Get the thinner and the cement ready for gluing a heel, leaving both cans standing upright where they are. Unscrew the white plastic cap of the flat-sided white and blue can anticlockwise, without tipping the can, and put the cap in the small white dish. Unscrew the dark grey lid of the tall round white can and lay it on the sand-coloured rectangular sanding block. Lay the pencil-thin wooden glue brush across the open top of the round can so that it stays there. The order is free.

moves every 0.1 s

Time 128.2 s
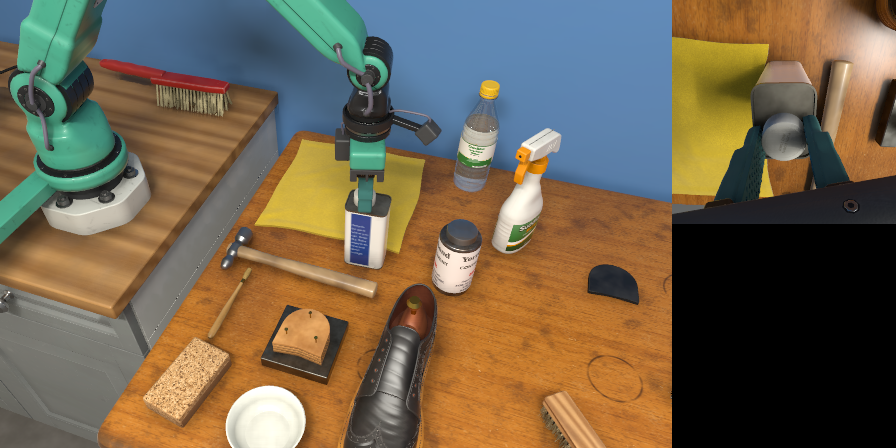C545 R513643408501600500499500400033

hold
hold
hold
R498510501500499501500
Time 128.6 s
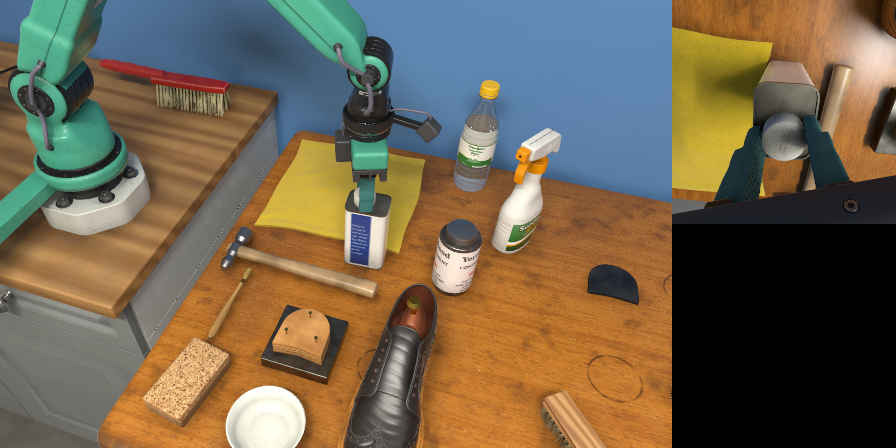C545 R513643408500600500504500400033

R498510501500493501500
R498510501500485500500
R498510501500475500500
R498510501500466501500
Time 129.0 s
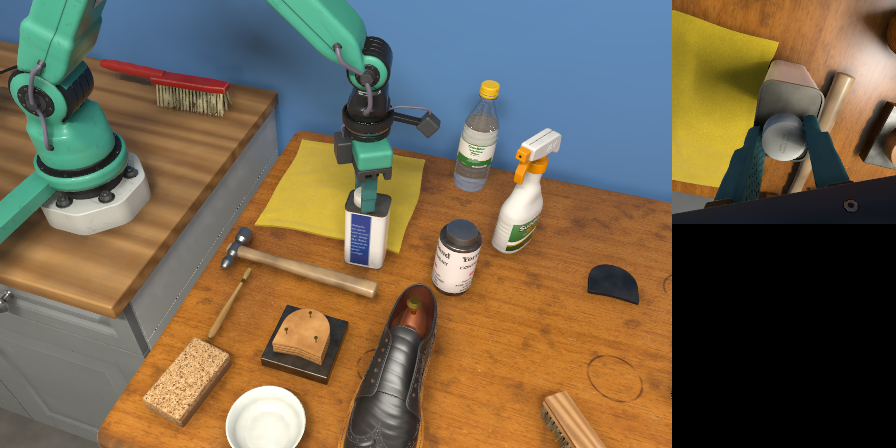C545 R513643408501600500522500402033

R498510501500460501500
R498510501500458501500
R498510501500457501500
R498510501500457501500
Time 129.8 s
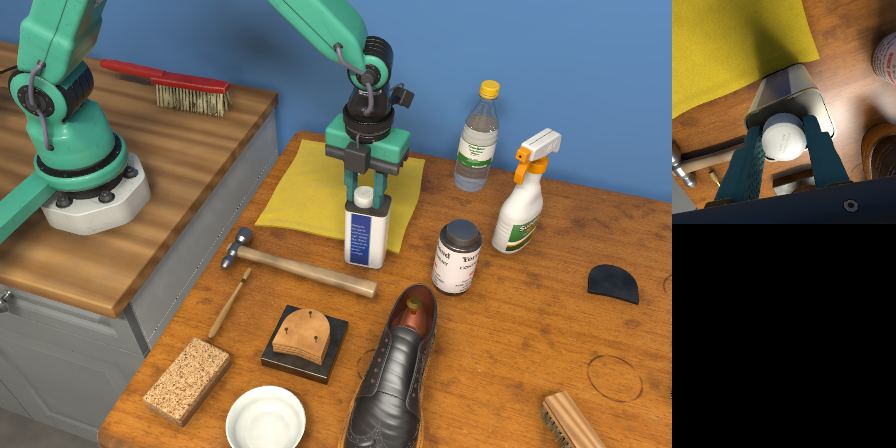C545 R512643409500600500593500462033

R498510501500457501500
R498510501500456500500
R498510501500456500500
R498510501500456500500
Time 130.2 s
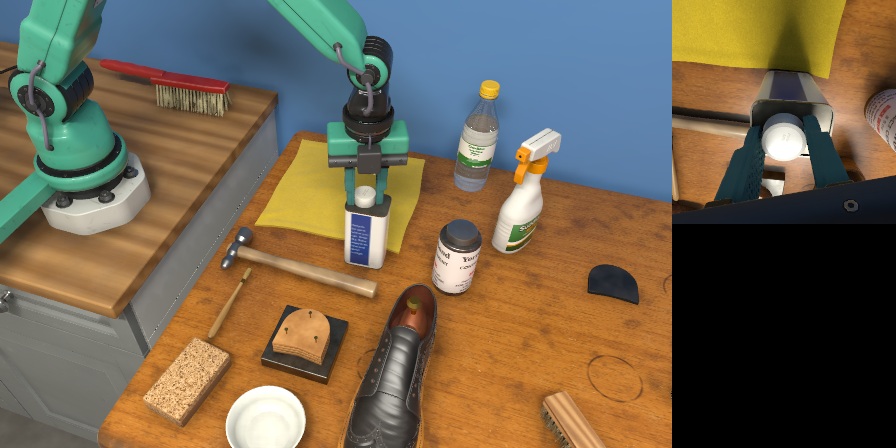C545 R512643409501600500599499510033

R498510501500457501500
R498510501500457501500
R498510501500456501500
R498510501500456501500
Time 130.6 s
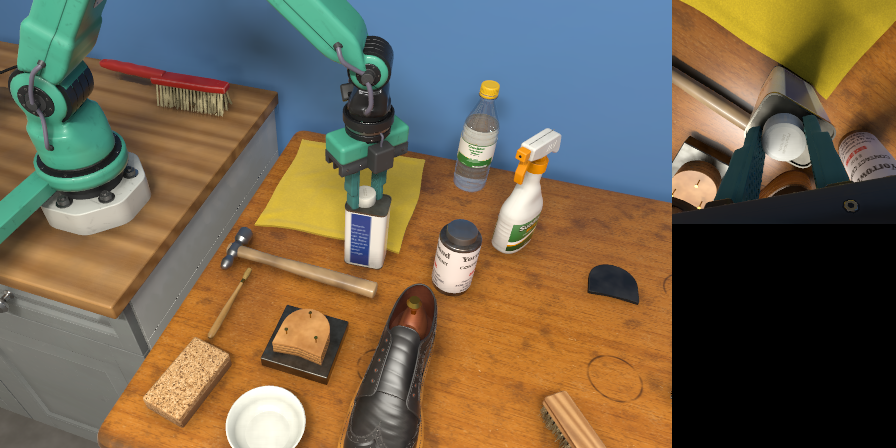C545 R512643409500600500583500556033

R498510501500456500500
R498510501500457500500
R498510501500462500500
R498510501500469501500
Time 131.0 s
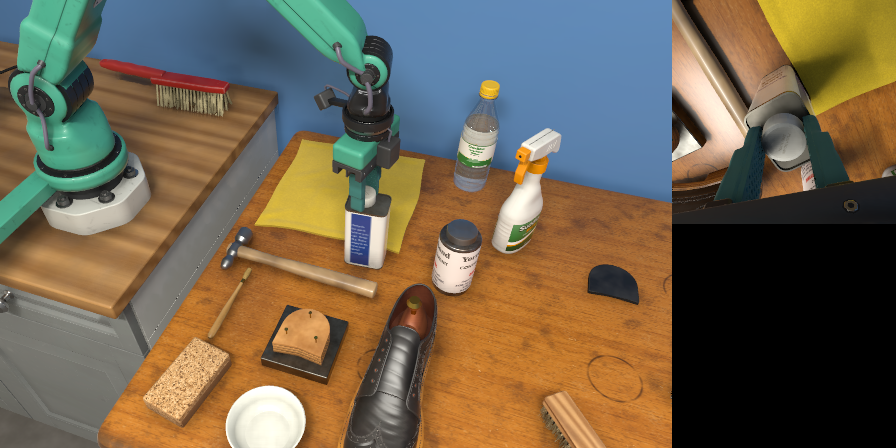C545 R512643408501600500549500587033

R498510501500479501500
hold
hold
hold
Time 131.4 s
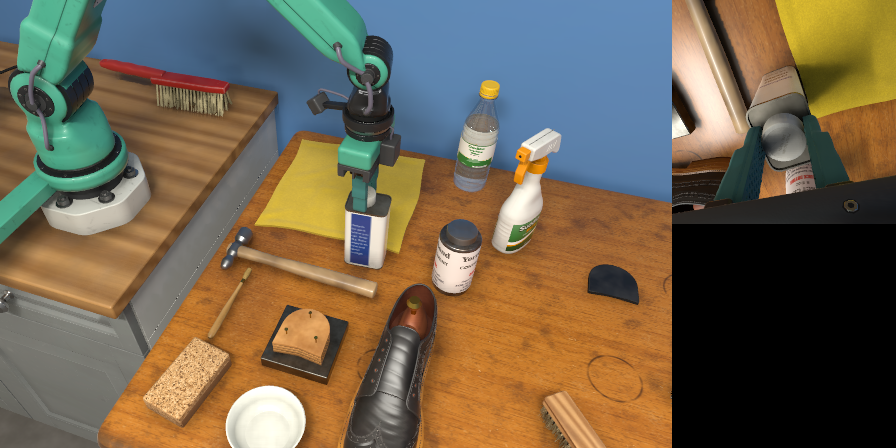C545 R512643408501600500537500593033

hold
R498508501
R498507501
R498505501
R499504501
R499503501
R499502501
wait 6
R499501501
R499500500
hold
R499500500
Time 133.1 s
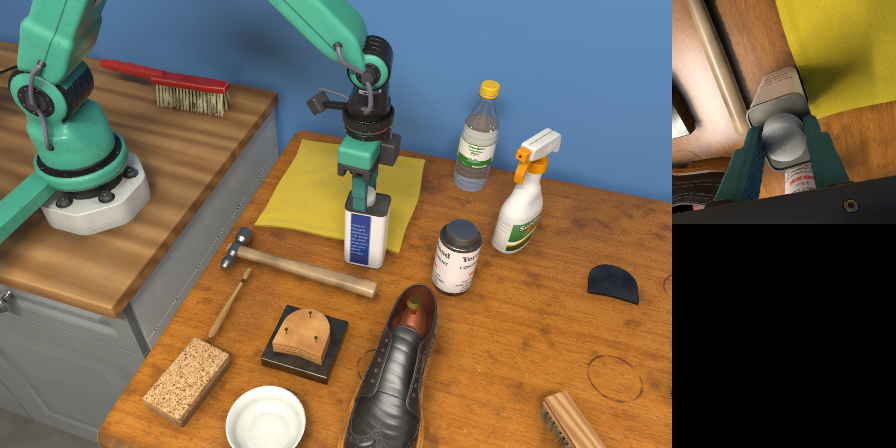C545 R512643409500600500537500593033

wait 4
R499501500
hold
hold
R500502501
R500503501500500500514
hold
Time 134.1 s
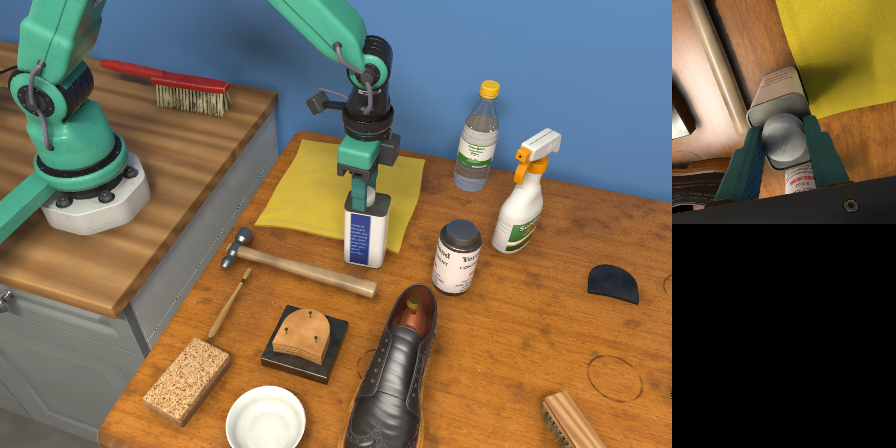C545 R512643409500600500537500593033

hold
R500501500
hold
hold
hold
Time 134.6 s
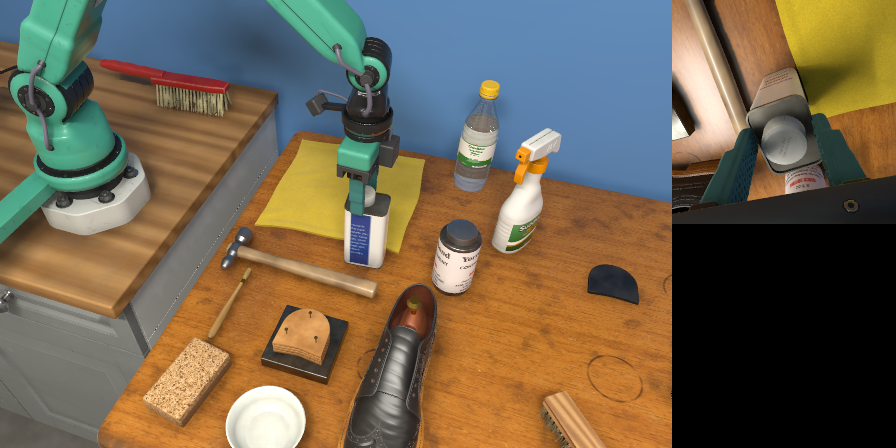C545 R512644409500600500537500593047

R500500500500506500500
R500500500500513500500
R500500500500528500500
R500500500500541500500
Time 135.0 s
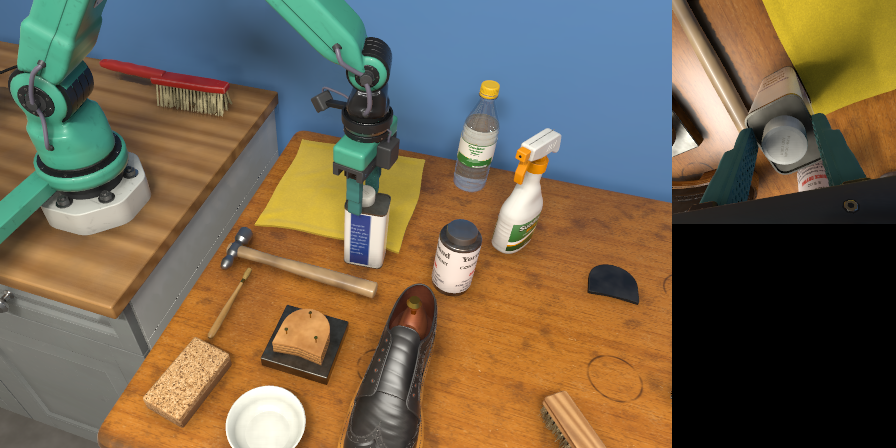C545 R512644409500600500554500584047

R500500500500552500500
R500500500500558500500
R500500500500561500500
R500500500500562500500
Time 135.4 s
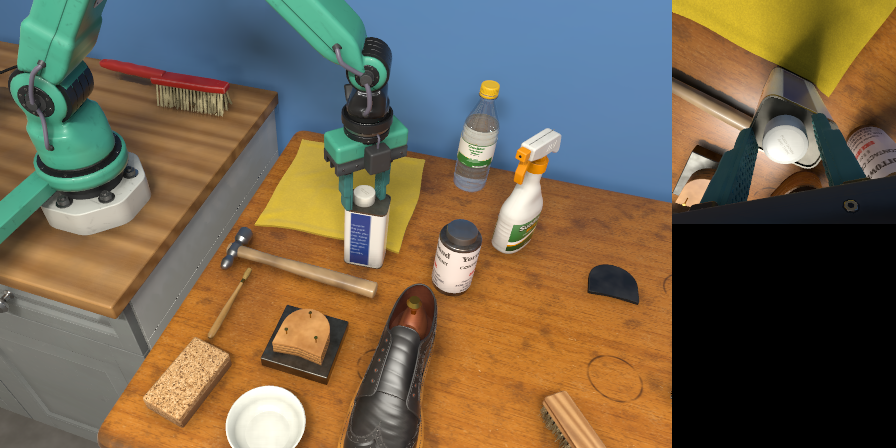C545 R512644409500600500594500534047

R500500500500562500500
R500500500500563500500
R500500500500563500500
R500500500500563500500
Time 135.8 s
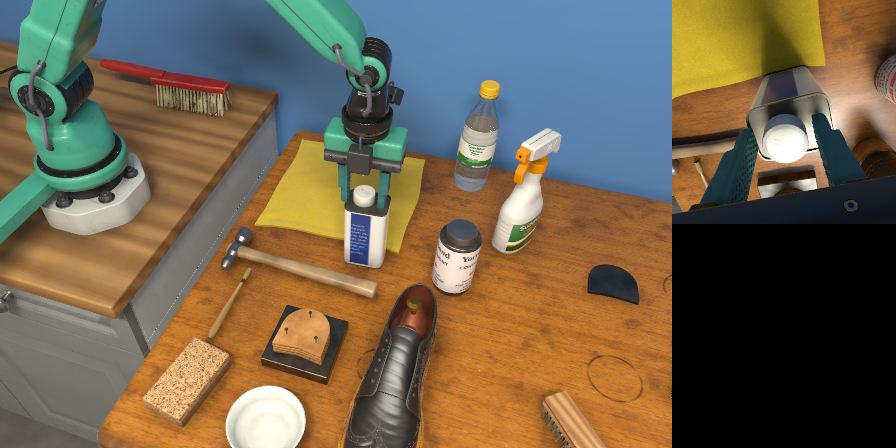C545 R512644409500600500593500464047

R500500500500562500500
R500500500500562500500
R500500500500562500500
R500500500500562500500
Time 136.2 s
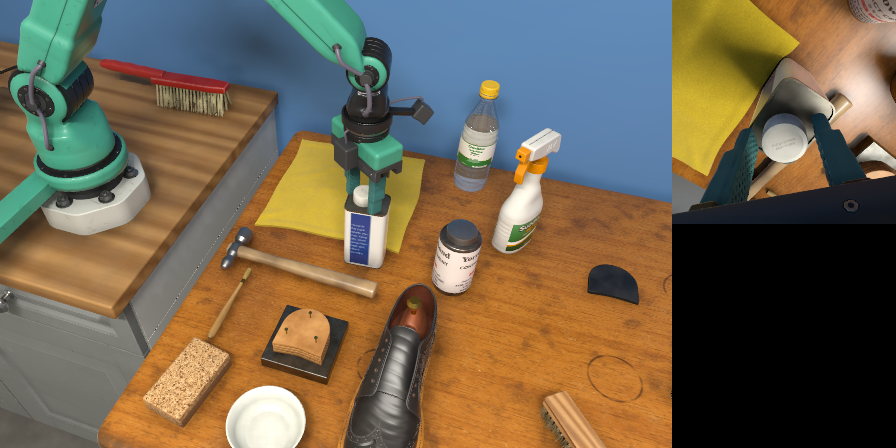C545 R512644409500600500547500412047

R500500500500562500500
R500500500500563500500
R500500500500563500500
R500500500500563500500
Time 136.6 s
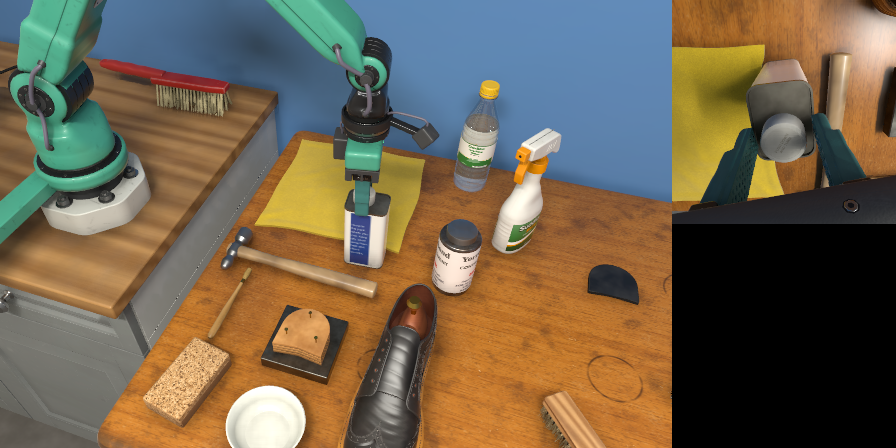C545 R512644409500600500478500402047

R500500500500562500500
R500500500500562500500
R500500499500562500500
R500500499500562500500
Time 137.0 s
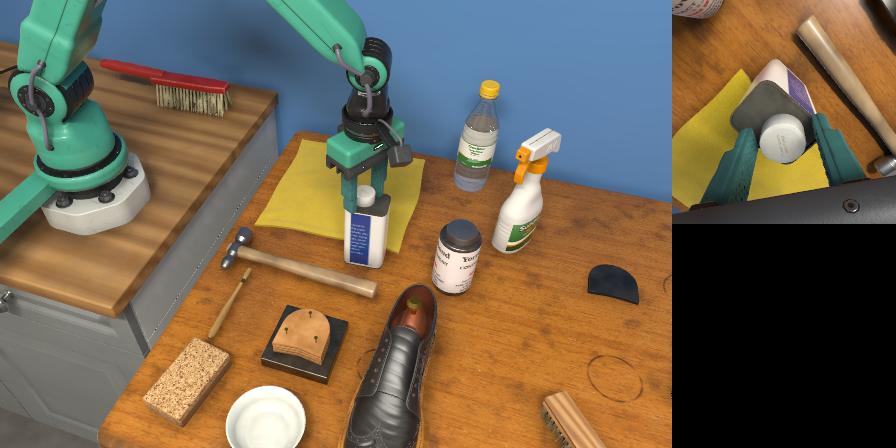C545 R512644409500600500420500440047

R500500500500563500500
R500500500500563500500
R500500500500563500500
R500500500500562500500
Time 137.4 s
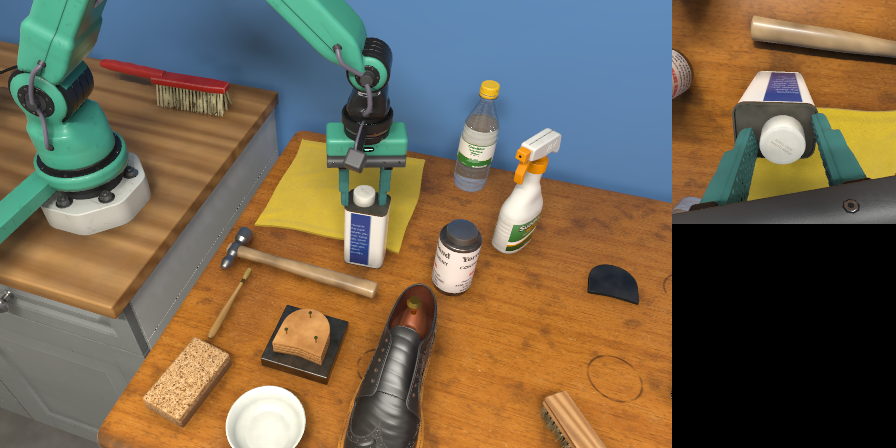C545 R512644408500600500400500499047

R500500500500562500500
R501500500500562500500
R501500500500562500500
R500500500500562500500
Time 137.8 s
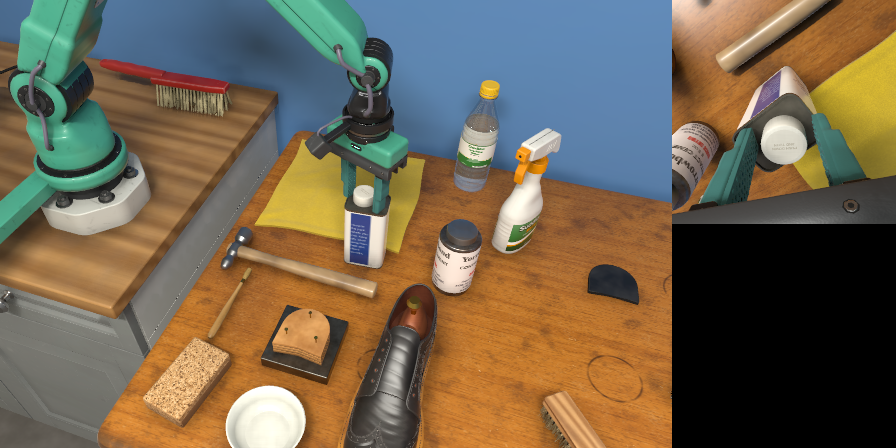C545 R512644408500600500429500571047

R500500500500560500500
R500500500500552500500
R500500500500540500500
R500500501500526500500
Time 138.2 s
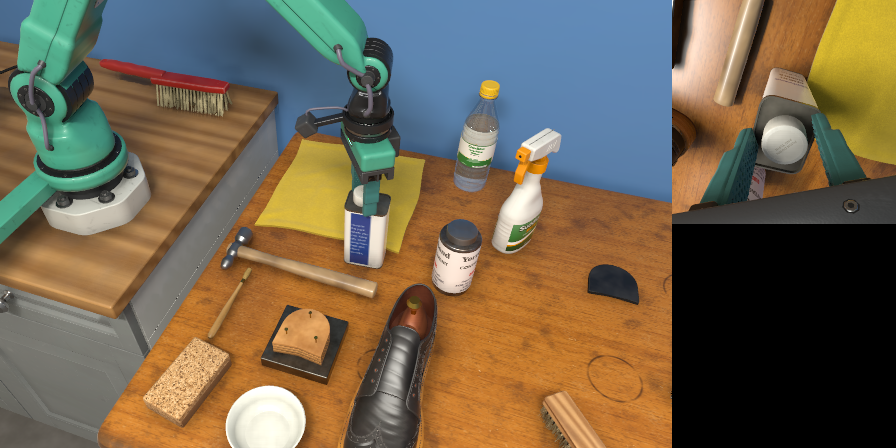C545 R512644408500600500478500598047

R500500501500514500500
hold
hold
hold
hold
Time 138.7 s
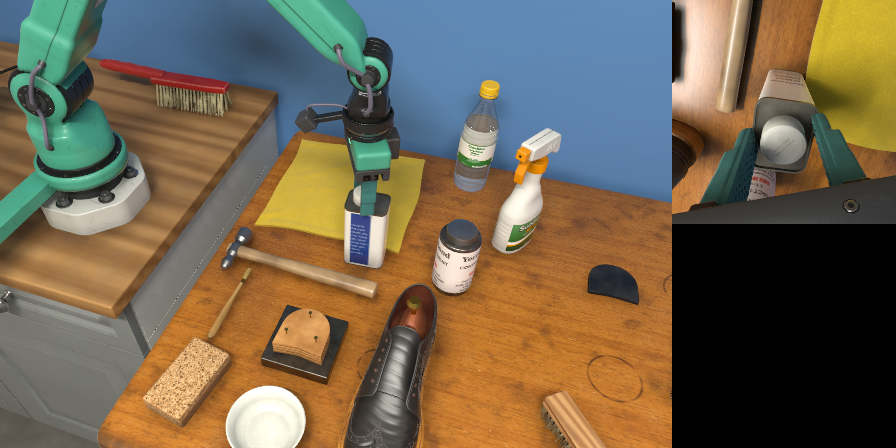C545 R512644409500600500486500599047

R500498500500500500494
R500497499500500500490
hold
hold
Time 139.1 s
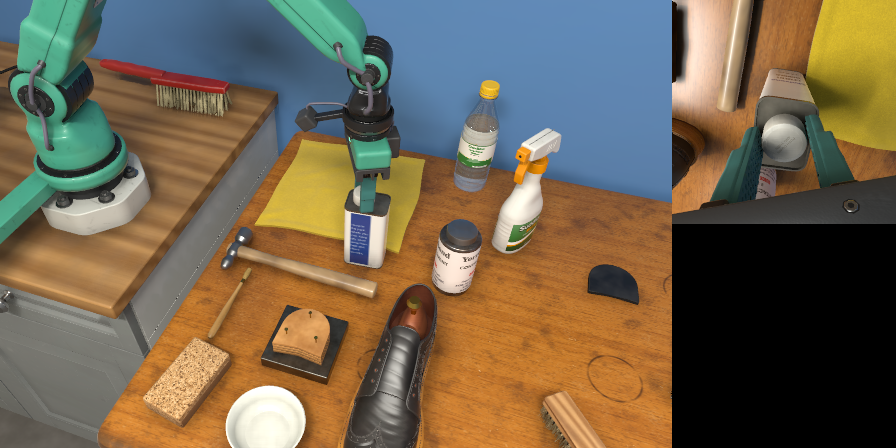C545 R512643409500600500486500599037

R500499500
R500500500500500500464
hold
R500500500
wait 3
R500501500
R500504500
R500507500
R500509500
R500510500
hold
hold
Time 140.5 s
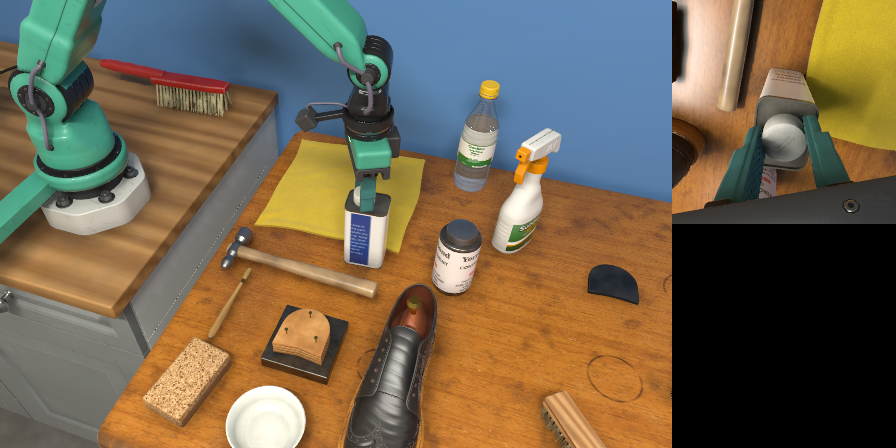C545 R512643408500600500486500599033

R499509501
R499509501500497500500
R499509501500492500500
R500509500500482500500
R500509500500472501500
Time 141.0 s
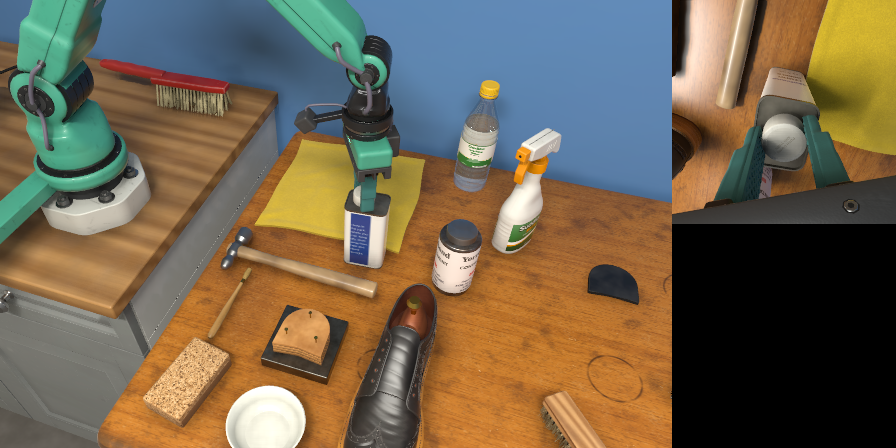C545 R512643409500600500479500598033

R500509500500464501500
R499510501500459500500
R499510501500457500500
R499509501500456500500
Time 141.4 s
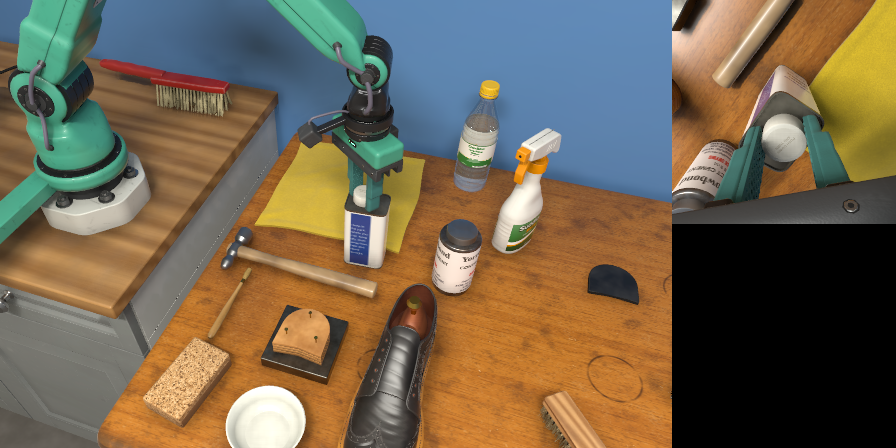C545 R512643408500600500440500580033

R499509501500456500500
R499509501500456501500
R499509500500456501500
R499510500500456501500
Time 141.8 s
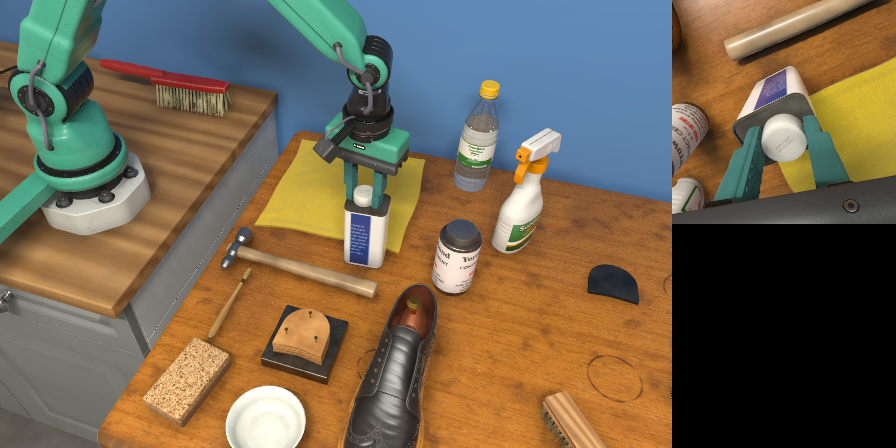C545 R512643408500600500409500542033

R499510500500456500500
R499509501500456500500
R499509501500456500500
R499510501500456501500
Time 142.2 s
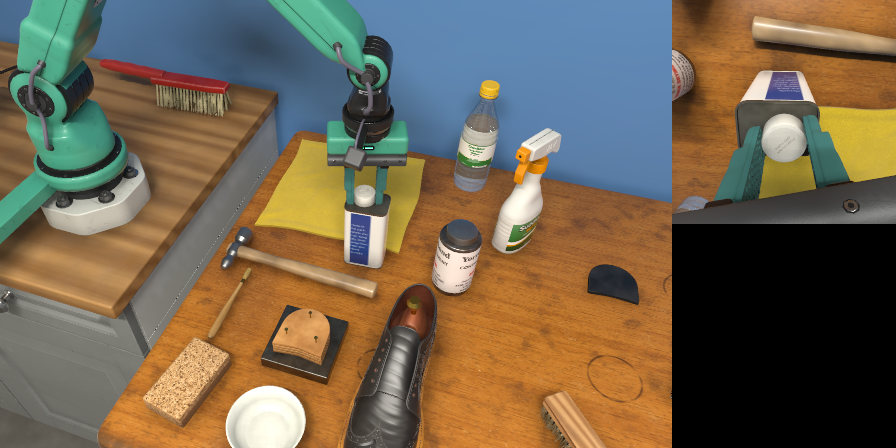C545 R512643408501600500400501494033

R499510501500456501500
R499509500500456500500
R499509500500456500500
R499510500500456500500
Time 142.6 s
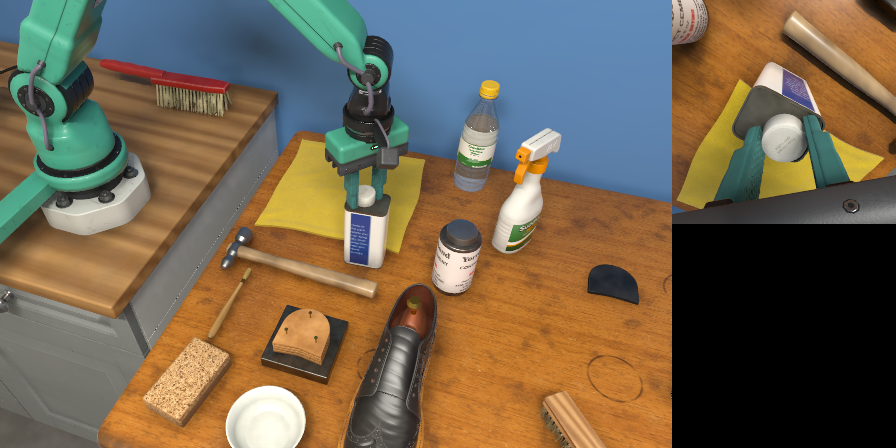C545 R512643408500600500415500447033

R499509501500456500500
R498510501500456500500
R498509501500456501500
R498509500500456501500
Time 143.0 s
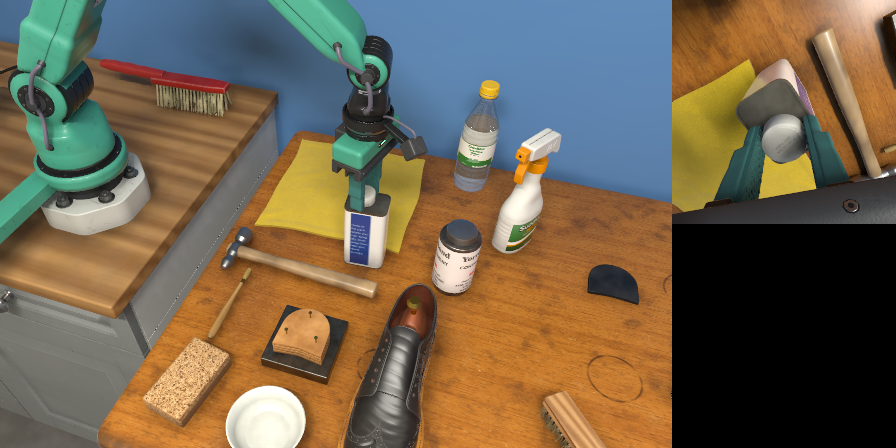C545 R513643409501600500450500413033

R498510500500457501500
R498510500500463501500
R498510500500471501500
R498510501500481501500
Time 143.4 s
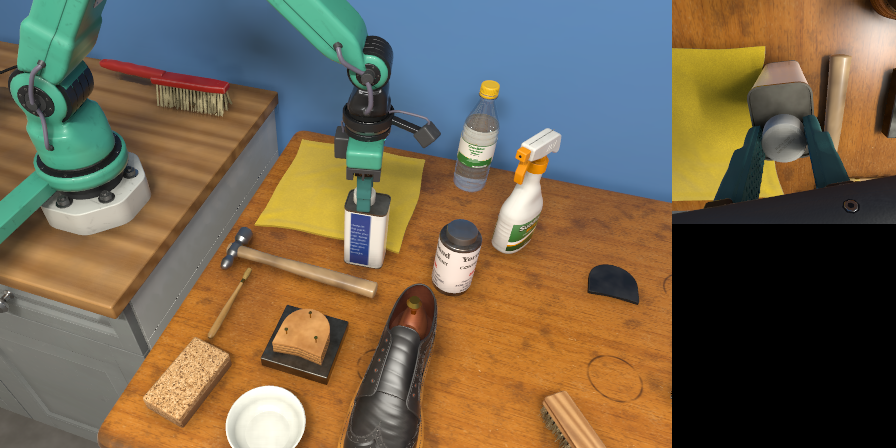C545 R513643409501600500491500400033

hold
hold
hold
hold
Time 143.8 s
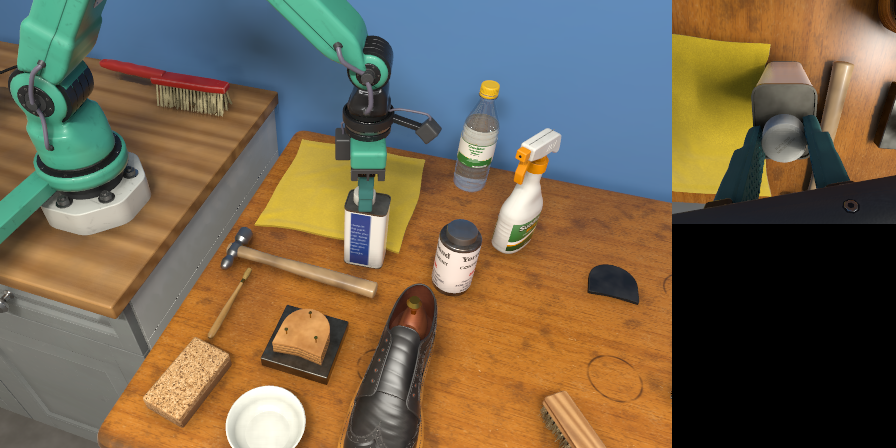C545 R513643409501600500499500400033

R498508500
R498505500
R498503500
R498501500
R499499500
R499498500
R500497500
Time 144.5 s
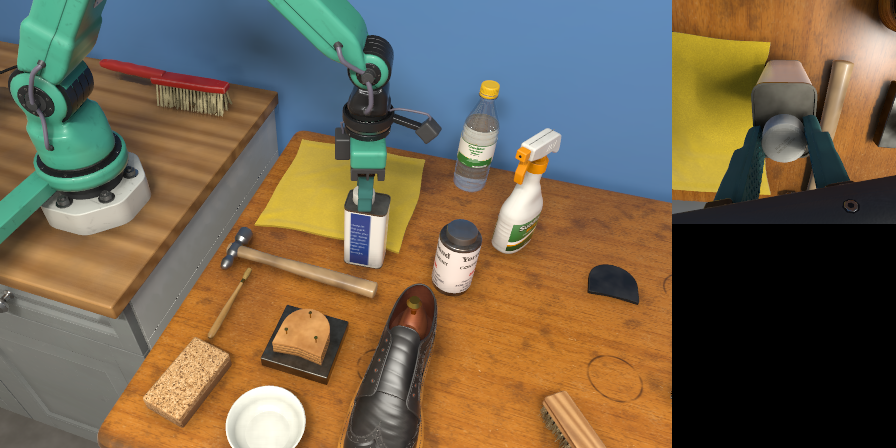C545 R512643409500600500499500400033

R500497500
hold
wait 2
R500499500
R500498500
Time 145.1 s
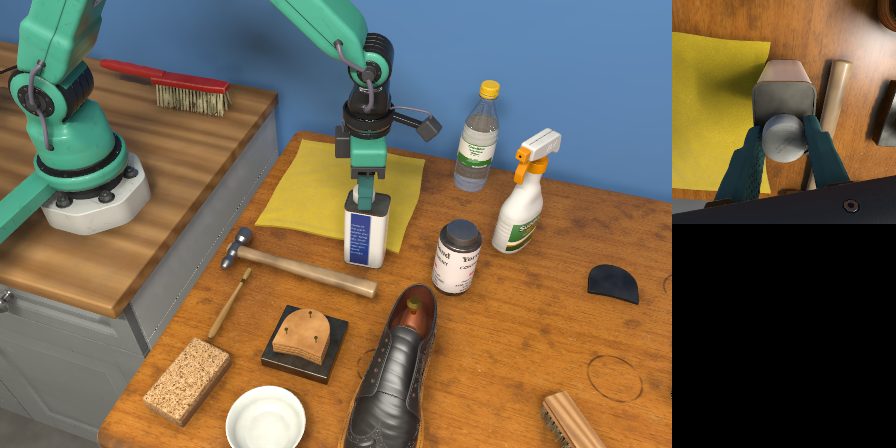C545 R512642409500600500499500400033

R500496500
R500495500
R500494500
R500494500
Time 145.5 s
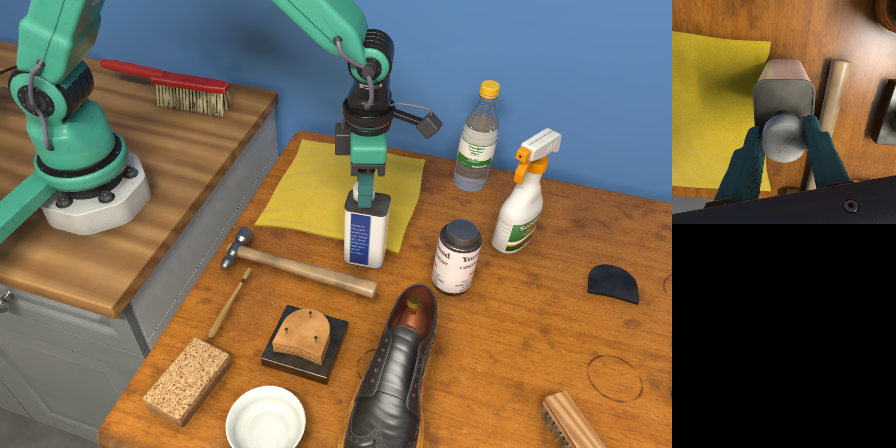C545 R512641409500600500499500400033

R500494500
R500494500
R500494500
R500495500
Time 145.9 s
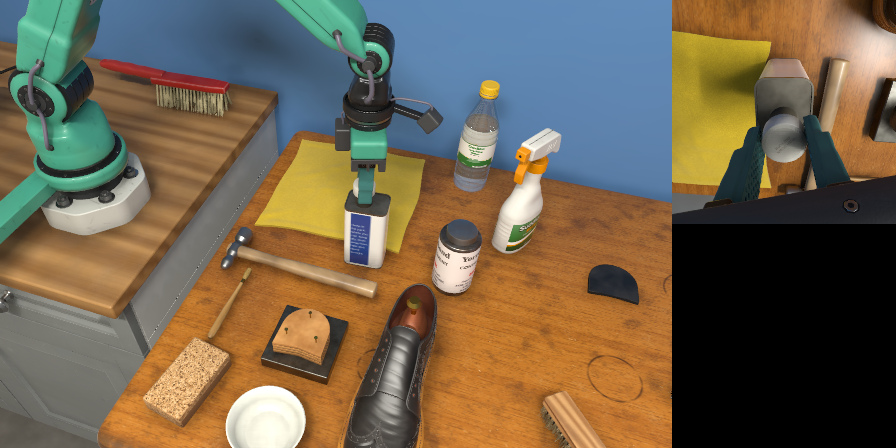C545 R512639409500600500499500400034

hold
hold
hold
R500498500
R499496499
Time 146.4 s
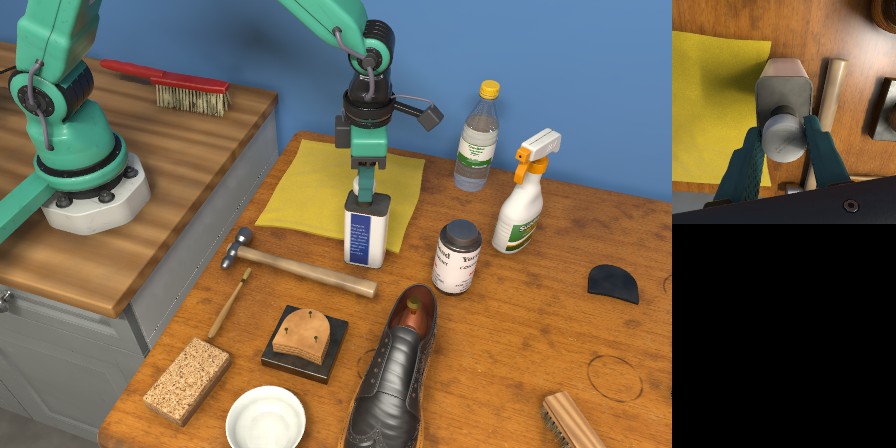C545 R512638409500600500499500400034

R498493496
R496491492
R494489486500501500500
R492487481500502500500
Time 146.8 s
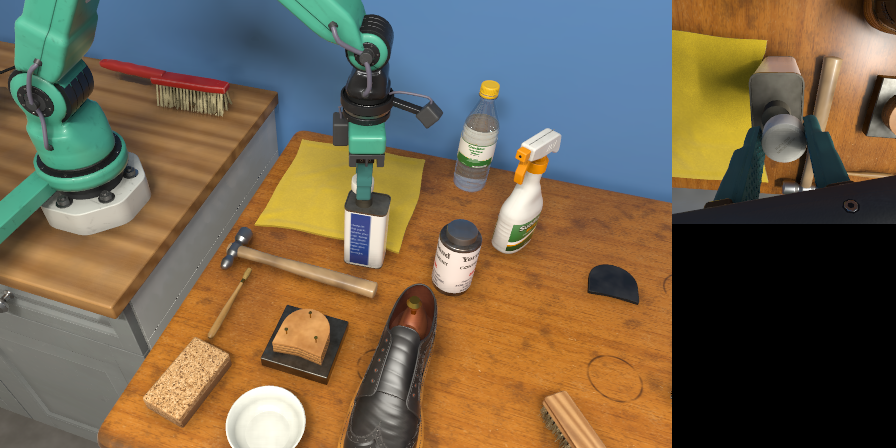C545 R511635406500600500499500400033

R489487475500506500500
R487488469500509500500
R484490462500511500500
R482491457500513500500
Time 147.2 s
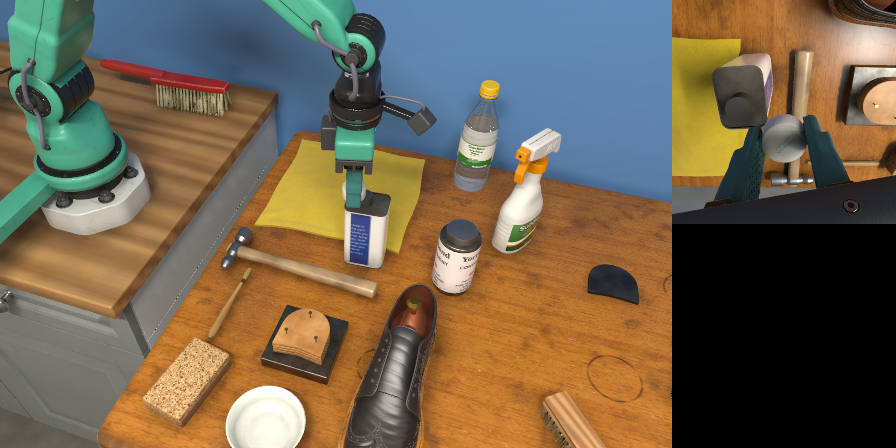C545 R507631397500600500491500400033

R479493451500513500500
R478494447500514500500
R476497444500514500500
R476500442500514500500
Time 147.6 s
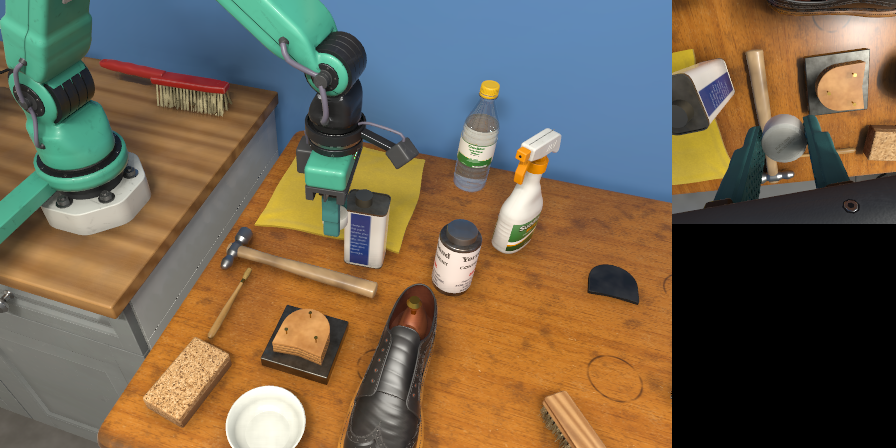C545 R500629380500600500475500403033

R475503442500514500500
R475506442500514500500
R475510442500514500500
R475514443500514500500
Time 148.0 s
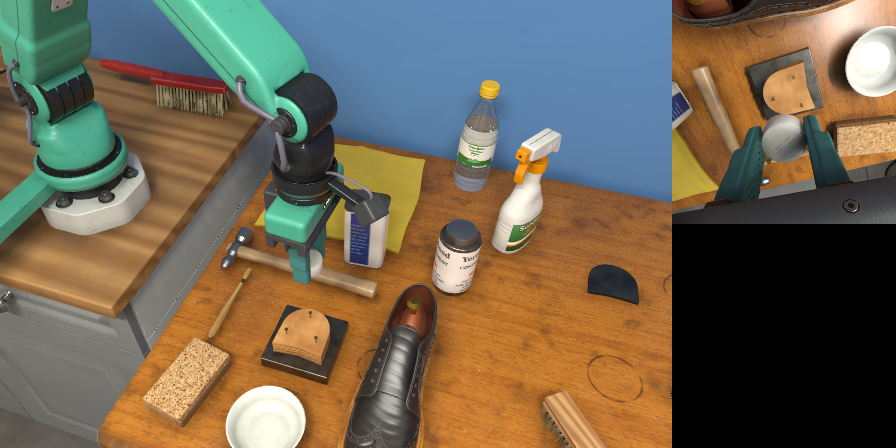C545 R492631361500600500460500408033

R475518444500514500500
R476523447500514500500
R479530451500514500500
R481537456499514500500
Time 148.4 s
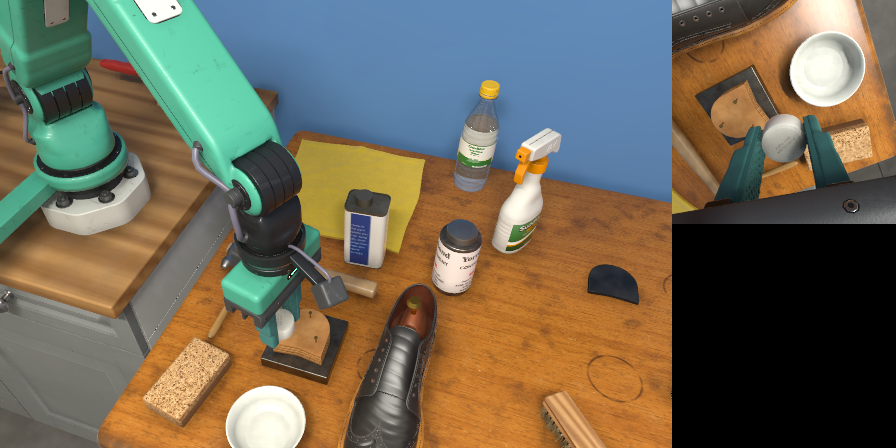C545 R484638343500600501446500416033

R485542464499514500500
R488545472499514500500
R492544481499513500500
R495542488499512500500
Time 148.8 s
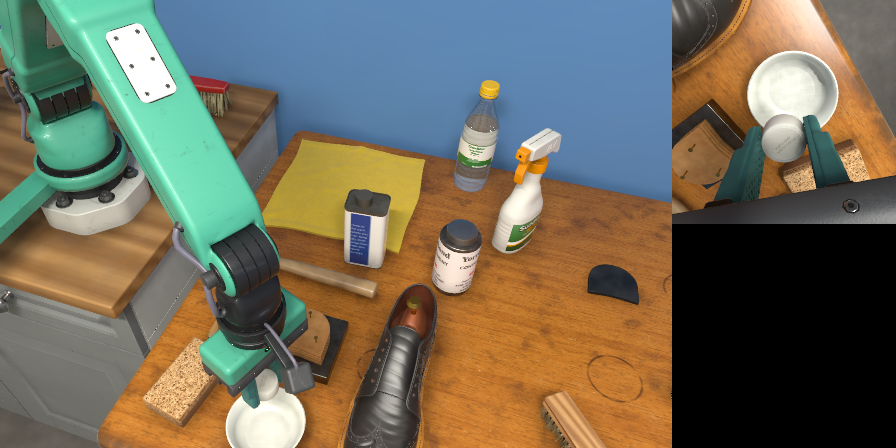C545 R480652332500600500433500426033

R497537494500509500500
R499532497500506500500
R499526498
R499520499
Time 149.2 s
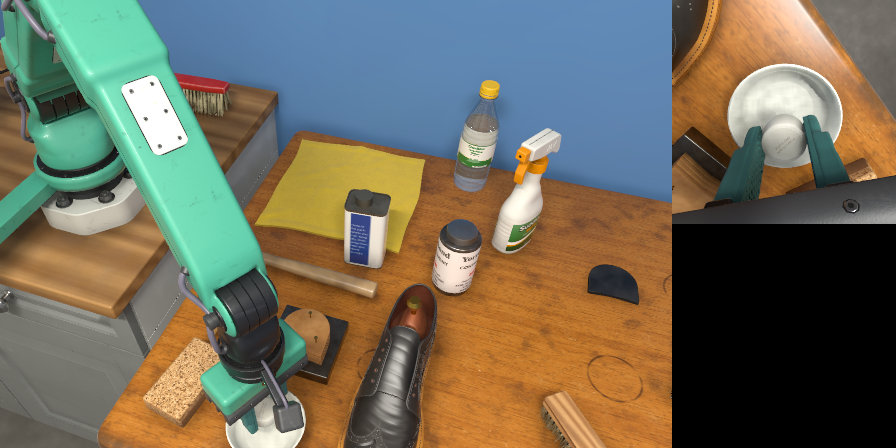C545 R479663330500600500427500431033

R499515499
R500509500
R500505500
hold
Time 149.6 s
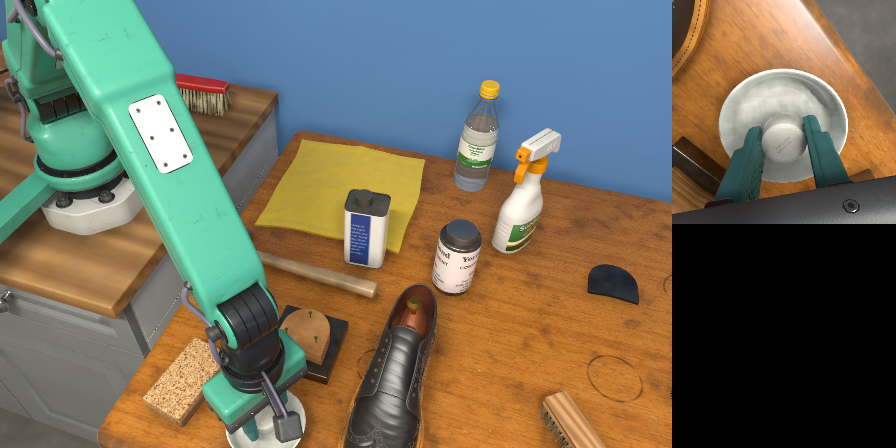C545 R479667330500600500427500432033

hold
hold
R500502500
R500504500
R500506500500501500500
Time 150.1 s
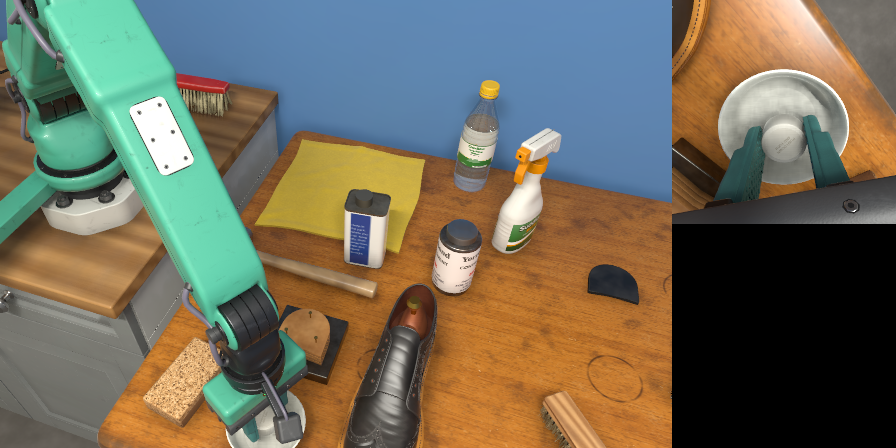C545 R479668330500600500427500432033

R500507500
R500507500
R500507500
R500506500
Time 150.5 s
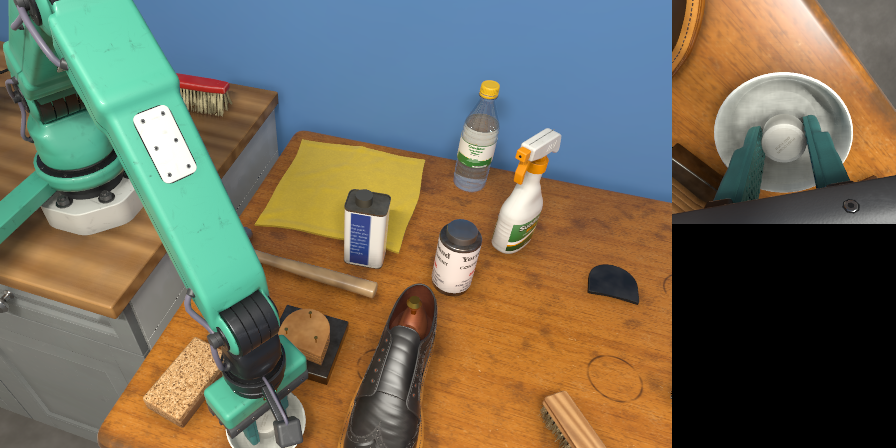C545 R479670330500600500426500432033

R500506500
R500505499
R500504499
R500503499
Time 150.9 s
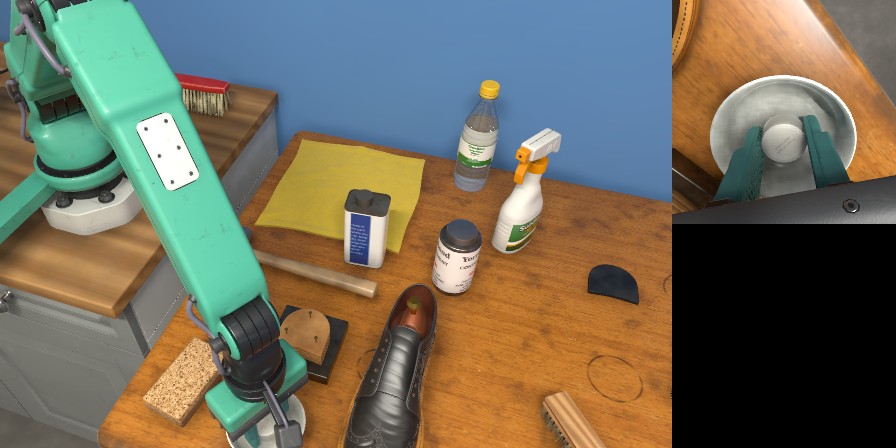C545 R479672330500600500426500432033

R500502500
R500502500
R500502501
R500503501
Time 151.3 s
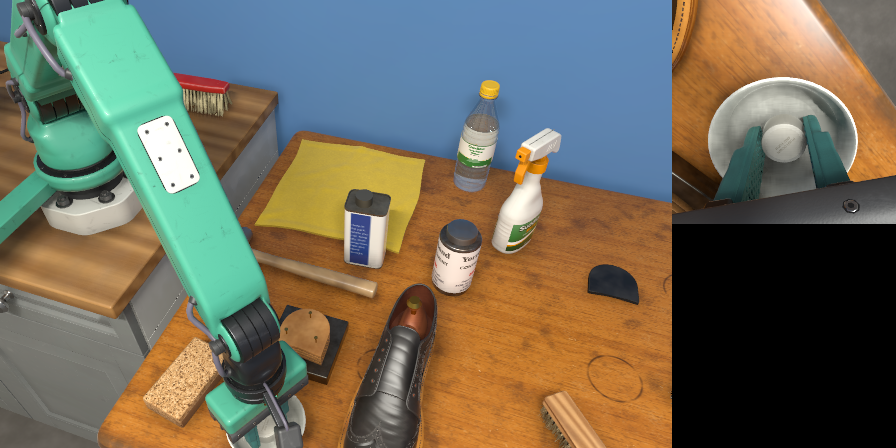C545 R479673330500600500426500432033

hold
R500503500
R500500500
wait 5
R500500500500500500514
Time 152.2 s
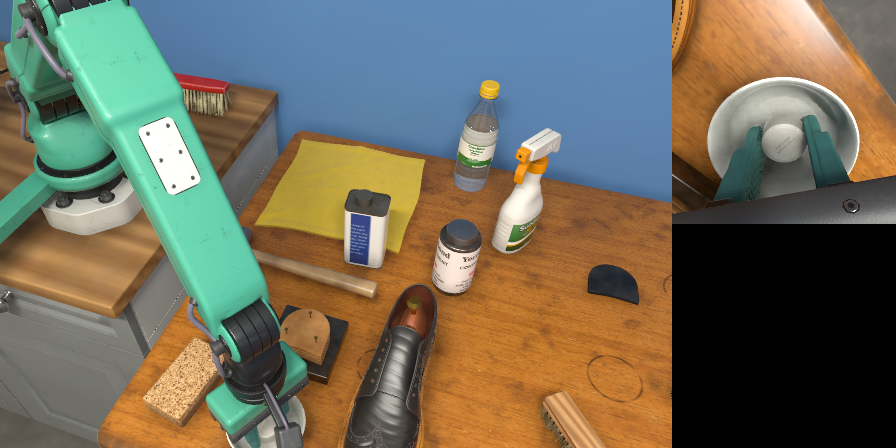C545 R479673330500600500426500432033

R500500500500500500508
hold
R500500500
hold
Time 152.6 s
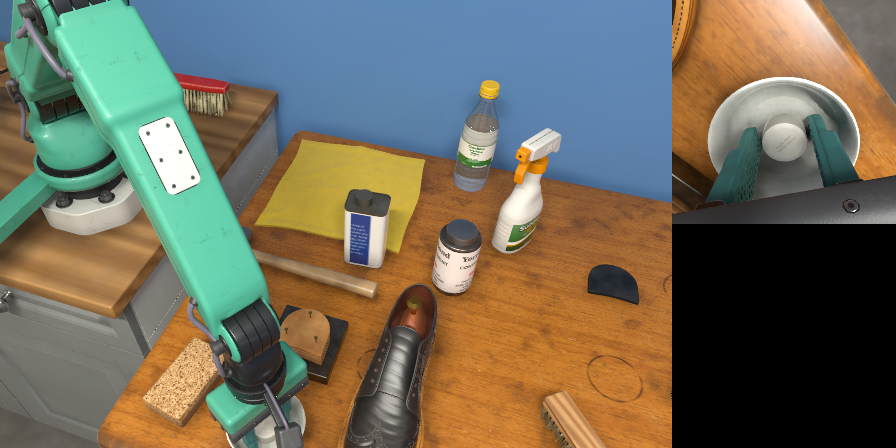C545 R479673330500600500426500432041

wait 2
R500499500
hold
R500498500
R500497500
R500494500
R500489500
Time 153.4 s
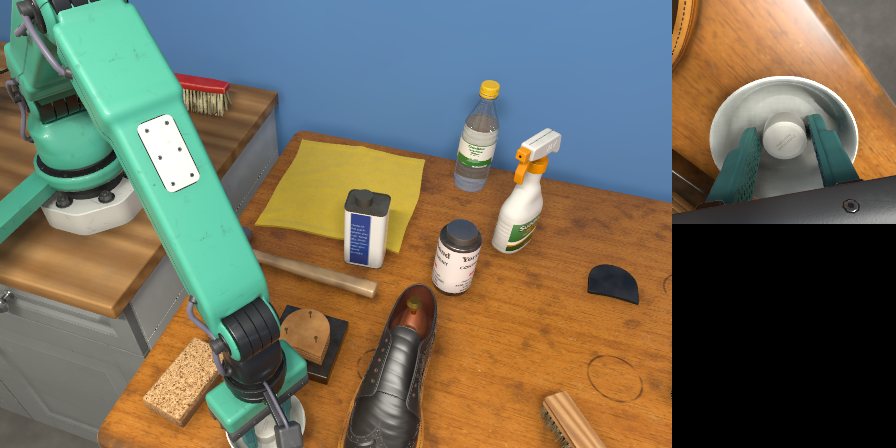C545 R479672330500600500426500432041

R500483500
R500477500
R500473500
R500471501
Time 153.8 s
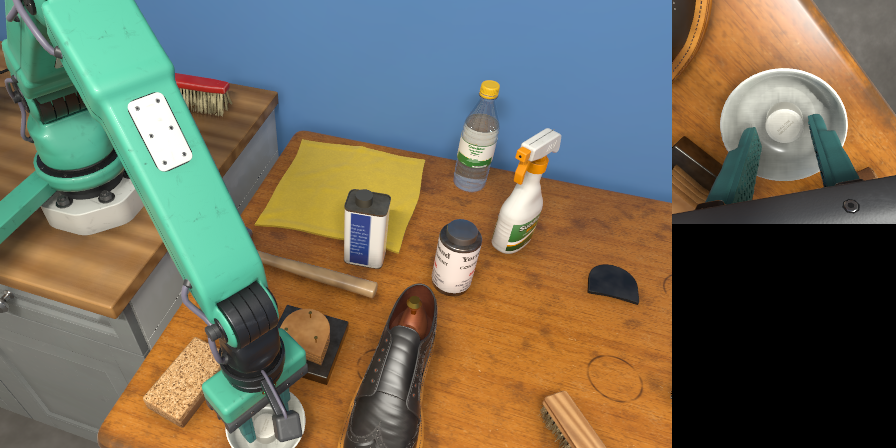C545 R479665330500600500426500432041

R500478501
hold
hold
hold
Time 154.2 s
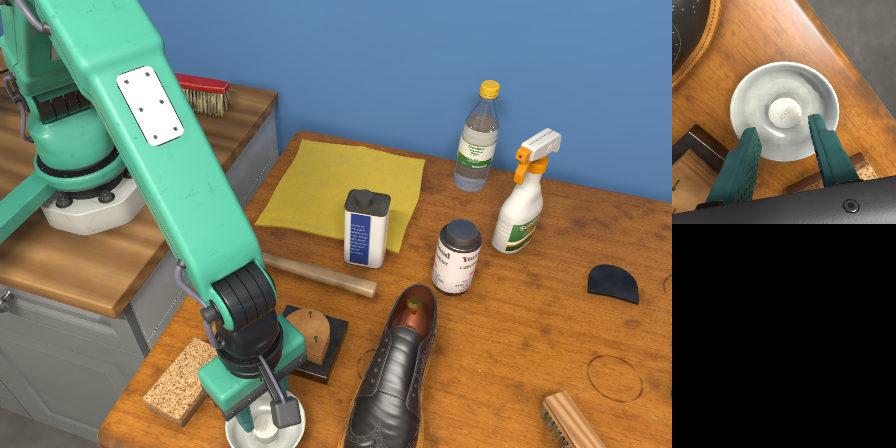C545 R479660330500600500426500432041

hold
R501497500
R501495500
R502490501
R504486503
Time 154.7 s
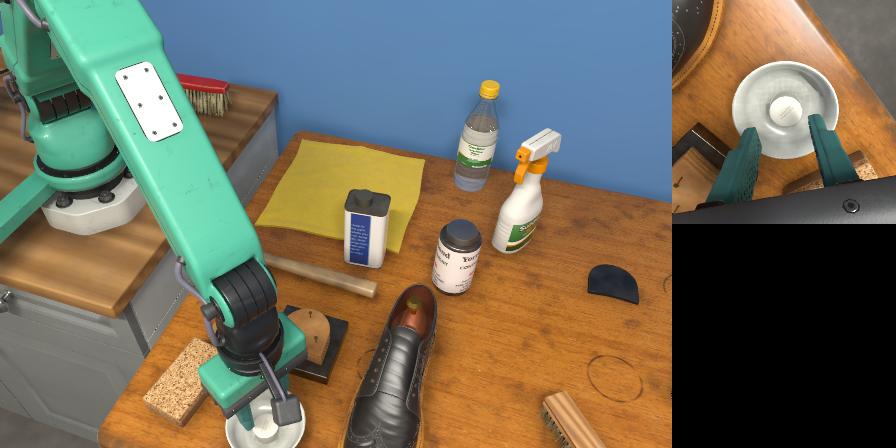C545 R479658331500600500426500432041

R507480506500501500500
R511476510500504500504
R516471514500508500500
R520469518500511500507
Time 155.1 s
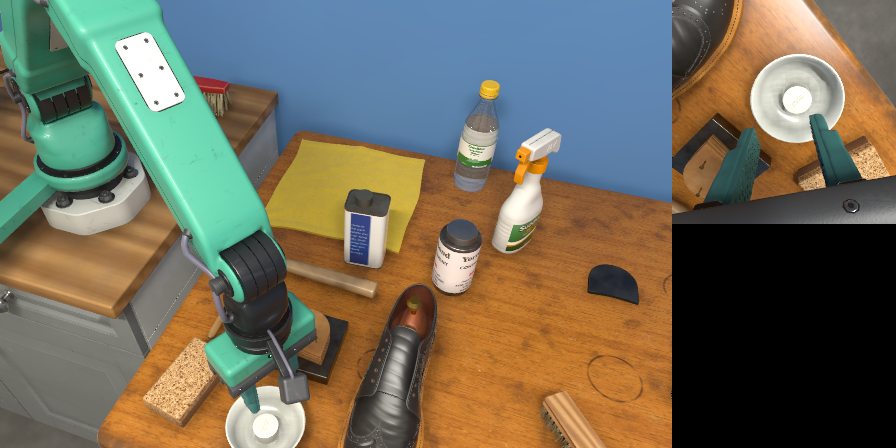C545 R483651333500600500424500435045

R526467523500514500500
R532467528500515500503
R538467534500516500500
R542469538500516500503
